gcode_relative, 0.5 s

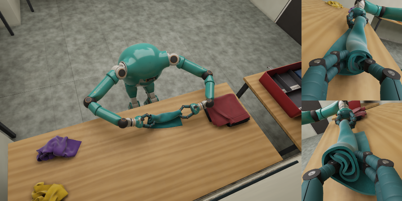R 534 -117 854, 9 95 -31, 97 -15 -21, 16, tips 0 -21 146, 12 11 146, -12 11 147. L 554 109 855, -9 -95 -31, -98 2 20, 17, tips 0 22 146, 12 -12 146, -12 -13 147. Base. Camera 1103 -476 2130, -48 27 -83, 37 92 8

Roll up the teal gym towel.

T1 G91 G1 X9.6 Y-0.9 Z-0.2 A0.7 B17.7 C-6.2 S12.9
T2 G91 G1 X9.9 Y-1.3 Z-0.7 A2.6 B17.6 C6.4 S14.7
